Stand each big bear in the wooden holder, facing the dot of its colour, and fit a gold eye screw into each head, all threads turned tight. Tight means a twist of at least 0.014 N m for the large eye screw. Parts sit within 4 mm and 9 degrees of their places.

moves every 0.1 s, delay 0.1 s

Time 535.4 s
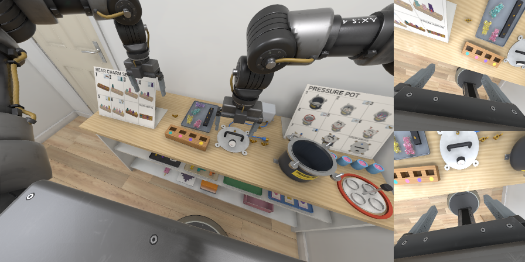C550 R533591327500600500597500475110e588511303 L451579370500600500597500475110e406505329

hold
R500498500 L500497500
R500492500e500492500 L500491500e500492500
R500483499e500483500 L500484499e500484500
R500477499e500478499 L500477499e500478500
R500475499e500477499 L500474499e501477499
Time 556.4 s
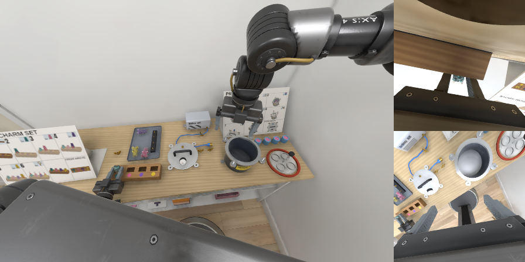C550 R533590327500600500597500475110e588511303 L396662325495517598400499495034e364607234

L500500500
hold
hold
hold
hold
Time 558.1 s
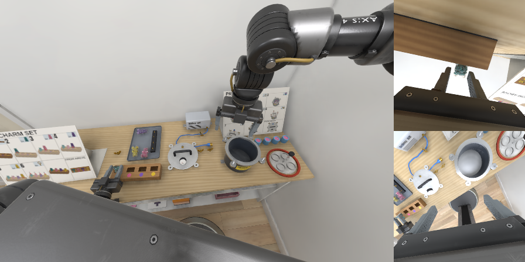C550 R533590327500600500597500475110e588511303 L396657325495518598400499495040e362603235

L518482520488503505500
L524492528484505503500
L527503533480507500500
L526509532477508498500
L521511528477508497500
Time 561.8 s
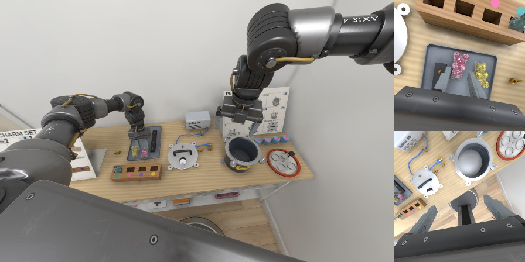C550 R533590327500600500597500475110e588510303 L420668358502594466400500494040e397573334

L500503498e500498500
L500504498e500499500
L500504499e501499500
L501505500e503499501
L501505500e503499501
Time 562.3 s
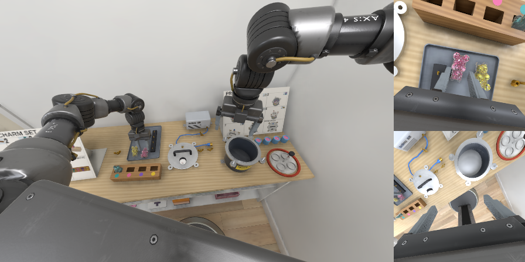C550 R533590327500600500597500475110e588510303 L419670357502594466400500494040e397573335

L500504500e503499501
L500504500e502499501
L500504500e502499501
L500505500e502499501
L500504500e503499501
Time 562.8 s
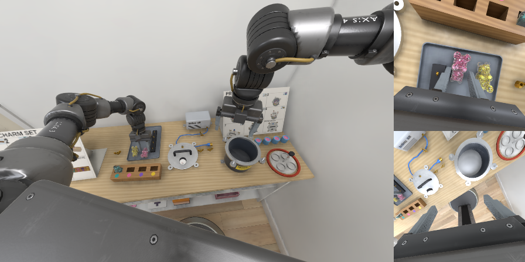C550 R533590327500600500597500475110e588510303 L420673357502594466400500494040e399573335

L500505500e503499501
L500505500
L500504500
L500500500
hold
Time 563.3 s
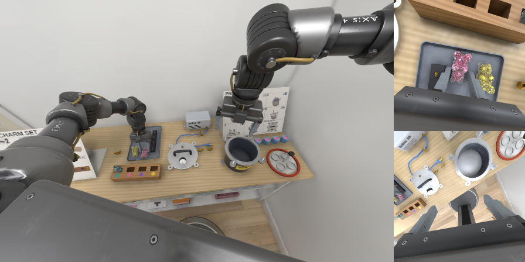C550 R533590327499600500597500475110e588510303 L419674358502594466400500493039e400572337

hold
hold
hold
hold
L500500500500500500460
hold
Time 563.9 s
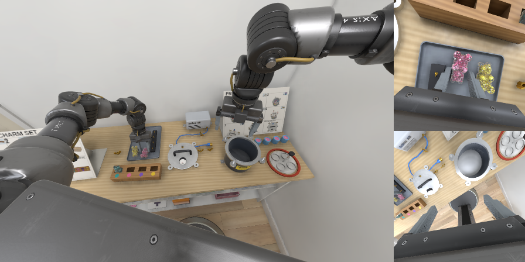C550 R533590327500600500597500475110e588510303 L419674357502594466400500494039e400572336

hold
hold
hold
hold
L500489500
L500479500501500499500
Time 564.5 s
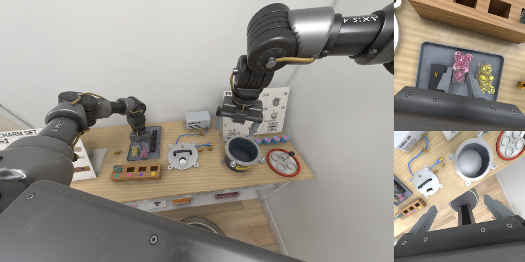C550 R533590327500600500597500475110e588510303 L419674357503594466400500494033e400572336

L501477499508501493500
L503480497515501487500e446481472
L503481495522502484500
L502481492527502483500
L501483490530502484500
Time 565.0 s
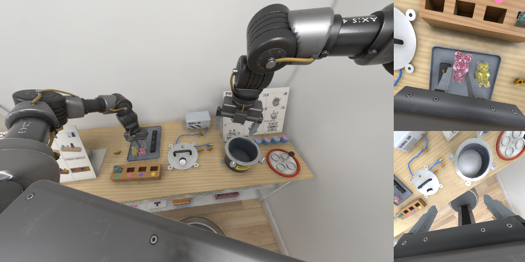C550 R533591327499600500597500475110e588511303 L420664356516598485401516498033e379564325

L500485490531502486500
L499487490530501490500
L499488490527500493500
L499489490524500496500
L498491490521499498500
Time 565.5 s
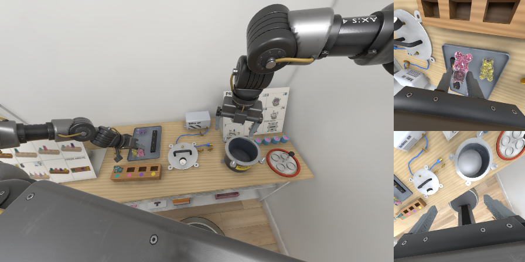C550 R533590327500600500597500475110e588511303 L420656351536586535407533515033e354561296

L498492489519498499500
L498492489518498500500
L498491488517497501500
L498491487516496502500
L497491485516495502500
